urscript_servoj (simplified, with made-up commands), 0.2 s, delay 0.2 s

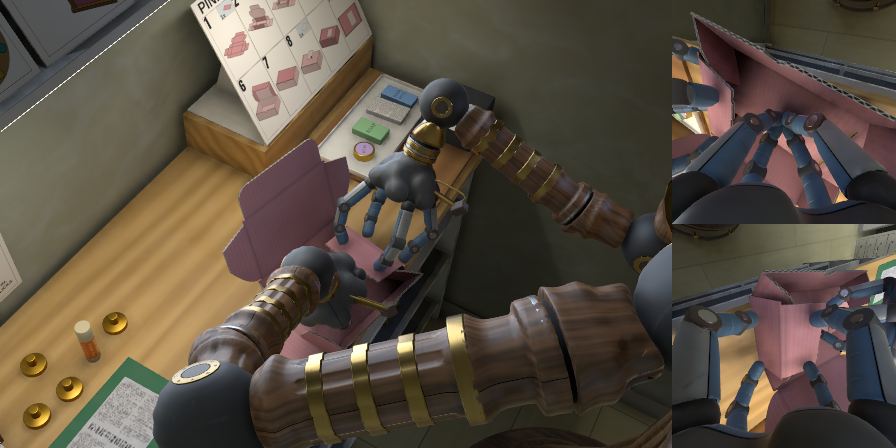R joints -59 0 57 112 32 -102 -23, 548 -75 867, 9 53 -85, 80 47 38, 100, tips 0 -60 179, 60 1 179, 0 60 179, -60 0 179. L joints 42 75 -129 106 62 -30 43, 559 36 824, 10 -48 -87, -81 48 -35, 0, tips 0 7 179, 9 -2 180, 1 -12 180, -9 -3 180. Torso joints 459. Base. Camera 171 737 1983, 32 -56 -77, -85 -53 4
right: servoj([-1.0306, 0.0031, 0.9935, 1.9582, 0.5614, -1.7890, -0.4026])
right: rq_move(124)
right: set_thumb([0.000, -0.060, 0.179])
right: set_index([0.060, 0.001, 0.179])
right: set_middle([0.000, 0.060, 0.179])
right: set_ring([-0.060, 0.000, 0.179])
left: servoj([0.7275, 1.3162, -2.2458, 1.8556, 1.0836, -0.5241, 0.7465])
left: rq_move(255)
left: set_thumb([0.000, 0.007, 0.179])
left: set_index([0.009, -0.002, 0.180])
left: set_middle([0.001, -0.012, 0.180])
left: set_ring([-0.009, -0.003, 0.180])
set_torso([0.459])
set_base([0.000, 0.000, 0.0000])

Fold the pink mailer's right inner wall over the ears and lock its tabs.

right: servoj([-1.0242, -0.0197, 0.9964, 1.9540, 0.6112, -1.7633, -0.4059])
right: rq_move(148)
right: set_thumb([0.000, -0.050, 0.177])
right: set_index([0.046, 0.000, 0.176])
right: set_middle([0.000, 0.047, 0.176])
right: set_ring([-0.045, 0.000, 0.176])
left: servoj([0.7240, 1.3125, -2.2506, 1.8491, 1.0865, -0.5252, 0.7446])
left: set_thumb([0.000, -0.017, 0.163])
left: set_index([-0.027, 0.000, 0.153])
left: set_middle([0.000, 0.024, 0.153])
left: set_ring([0.027, 0.000, 0.153])
set_base([0.000, 0.000, 0.0001])
